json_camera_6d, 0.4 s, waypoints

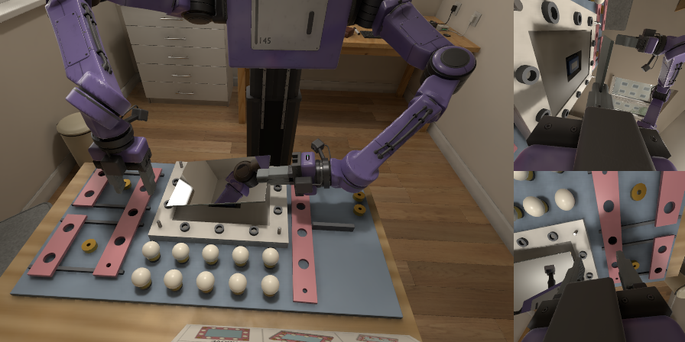R -268 34 600, -3 72 70, -100 -5 1, 59. L 14 13 643, -98 5 21, -18 -75 -64, 4. Base. Camera 1398, 3 -72 -70
{"right": {"position": [-0.268, 0.034, 0.600], "rotation": [-0.045, 0.697, -0.716, -0.999, -0.050, 0.013], "gripper": 0.059}, "left": {"position": [0.014, 0.013, 0.643], "rotation": [-0.126, 0.659, -0.742, -0.181, -0.750, -0.636], "gripper": 0.004}, "base": [0.000, 0.000, 0.000]}

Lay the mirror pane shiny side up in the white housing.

{"right": {"position": [-0.268, 0.033, 0.600], "rotation": [-0.045, 0.697, -0.716, -0.999, -0.050, 0.014], "gripper": 0.059}, "left": {"position": [0.013, 0.023, 0.653], "rotation": [-0.113, 0.657, -0.746, -0.167, -0.753, -0.637], "gripper": 0.000}, "base": [0.000, 0.000, 0.000]}
